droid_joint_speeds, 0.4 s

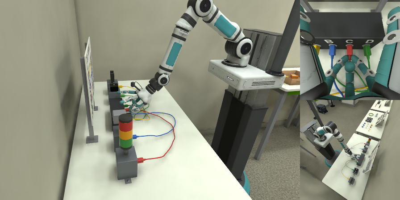R joints -3 49 112 4 -26 142, 697 25 52, 70 0 -71, -58 -59 -57, 88, tips 0 -125 122, 111 -36 130, 6 8 146, 12 -17 93, -9 -3 147. Torso joints 795. Base. Camera 838 958 597, -23 -86 -46, -97 24 5

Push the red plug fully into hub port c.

[0.00, 0.00, -0.03, 0.00, 0.02, 0.00, 0.54, 0.000, 0.000, 0.000, 0.000, 0.000, 0.000, 0.000, 0.000, 0.000, 0.000, 0.000, 0.000, 0.000, 0.000, 0.000, 0.000, 0.000, 0.000, 0.000]
